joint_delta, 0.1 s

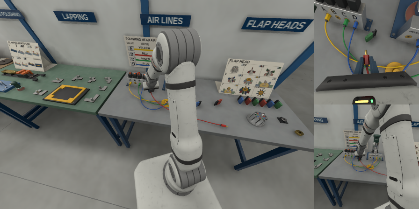R joints -3 24 113 -13 15 17, 644 15 112, 47 -3 -88, -6 -100 1, 16. Torso joints 495. Base. Head -15 48. Camera 0 130 665, 65 -17 -74, -25 -97 0

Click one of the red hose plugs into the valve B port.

R454556409377561721484 B500500500
